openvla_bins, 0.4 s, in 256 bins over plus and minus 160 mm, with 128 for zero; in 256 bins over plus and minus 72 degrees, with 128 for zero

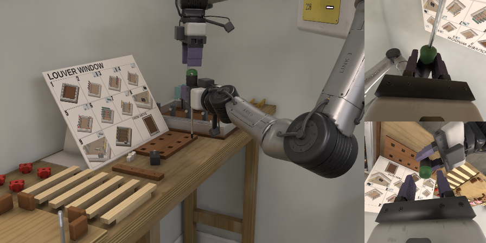R 26 -169 1155, -3 97 25, 23 25 -94, 49. L 25 -85 1181, -51 -24 83, -86 14 -49, 33. Base. Camera 453, 0 -96 -28

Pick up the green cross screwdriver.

128 129 128 130 144 131 132 128 128 128 128 128 128 65 128 128 128
